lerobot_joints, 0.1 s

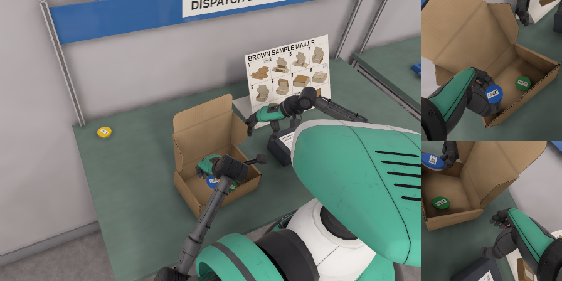R joints 22 65 -20 114 76 -63 -10, 456 -259 1002, 0 2 -100, 77 64 1, 65, tips 15 7 124, 21 86 126, 4 87 125, -13 87 122, -28 89 109. L joints 27 13 -48 126 4 -104 41, 382 -12 997, -1 0 -100, -98 19 1, 46, tips 15 -17 124, 22 -77 125, 4 -78 125, -13 -70 122, -28 -73 109. Torso joints 340. Base. Camera -67 371 1834, 53 -41 -74, -55 -83 7
{"right_j1.pos": 21.5, "right_j2.pos": 65.5, "right_j3.pos": -20.2, "right_j4.pos": 114.2, "right_j5.pos": 75.8, "right_j6.pos": -62.8, "right_j7.pos": -9.7, "right_grip.pos": 68, "right_thumb_x.pos": 15.2, "right_thumb_y.pos": 6.8, "right_thumb_z.pos": 124.3, "right_index_x.pos": 21.3, "right_index_y.pos": 86.5, "right_index_z.pos": 125.7, "right_middle_x.pos": 3.7, "right_middle_y.pos": 87.0, "right_middle_z.pos": 125.3, "right_ring_x.pos": -12.6, "right_ring_y.pos": 87.5, "right_ring_z.pos": 121.9, "right_little_x.pos": -27.8, "right_little_y.pos": 89.4, "right_little_z.pos": 109.2, "left_j1.pos": 26.6, "left_j2.pos": 12.7, "left_j3.pos": -47.8, "left_j4.pos": 125.9, "left_j5.pos": 4.0, "left_j6.pos": -103.9, "left_j7.pos": 41.2, "left_grip.pos": 48, "left_thumb_x.pos": 15.3, "left_thumb_y.pos": -16.5, "left_thumb_z.pos": 124.3, "left_index_x.pos": 21.7, "left_index_y.pos": -77.2, "left_index_z.pos": 125.4, "left_middle_x.pos": 3.5, "left_middle_y.pos": -77.5, "left_middle_z.pos": 125.0, "left_ring_x.pos": -12.7, "left_ring_y.pos": -70.3, "left_ring_z.pos": 121.7, "left_little_x.pos": -27.8, "left_little_y.pos": -73.3, "left_little_z.pos": 109.2, "t1.pos": 340.3, "forward.pos": 0.0, "left.pos": 0.0, "turn_left.pos": 0.0}

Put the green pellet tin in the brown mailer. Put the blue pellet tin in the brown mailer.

{"right_j1.pos": 25.5, "right_j2.pos": 62.1, "right_j3.pos": -22.4, "right_j4.pos": 111.2, "right_j5.pos": 73.0, "right_j6.pos": -64.6, "right_j7.pos": -9.0, "right_grip.pos": 68, "right_thumb_x.pos": 15.2, "right_thumb_y.pos": 6.3, "right_thumb_z.pos": 124.3, "right_index_x.pos": 21.4, "right_index_y.pos": 86.4, "right_index_z.pos": 125.7, "right_middle_x.pos": 3.8, "right_middle_y.pos": 87.0, "right_middle_z.pos": 125.3, "right_ring_x.pos": -12.6, "right_ring_y.pos": 87.9, "right_ring_z.pos": 121.9, "right_little_x.pos": -27.8, "right_little_y.pos": 89.4, "right_little_z.pos": 109.3, "left_j1.pos": 29.1, "left_j2.pos": 11.3, "left_j3.pos": -50.4, "left_j4.pos": 123.7, "left_j5.pos": 3.3, "left_j6.pos": -104.1, "left_j7.pos": 44.2, "left_grip.pos": 32, "left_thumb_x.pos": 16.8, "left_thumb_y.pos": -34.5, "left_thumb_z.pos": 121.3, "left_index_x.pos": 21.4, "left_index_y.pos": -66.5, "left_index_z.pos": 124.3, "left_middle_x.pos": 4.5, "left_middle_y.pos": -71.9, "left_middle_z.pos": 124.3, "left_ring_x.pos": -12.7, "left_ring_y.pos": -70.3, "left_ring_z.pos": 121.7, "left_little_x.pos": -27.7, "left_little_y.pos": -74.0, "left_little_z.pos": 109.2, "t1.pos": 339.7, "forward.pos": -0.2, "left.pos": 0.0, "turn_left.pos": 0.0}
